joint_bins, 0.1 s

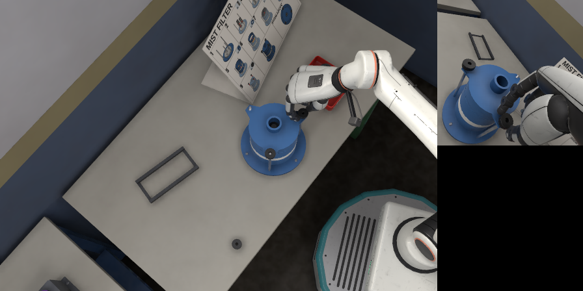R joints 40 -7 105 12 68 -74, 503 -226 1055, 0 1 -100, 100 9 0, 0, tips 4 52 176, 40 82 179, 10 63 98, -14 59 88, -31 58 79. Torso joints 390. Camera 474 298 2308, 18 -27 -95, -95 -29 -9

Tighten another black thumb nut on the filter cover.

128 128 128 128 128 128 0 129 127 128 128 129 128 128 128 128 128 128 128 128 128 128 128
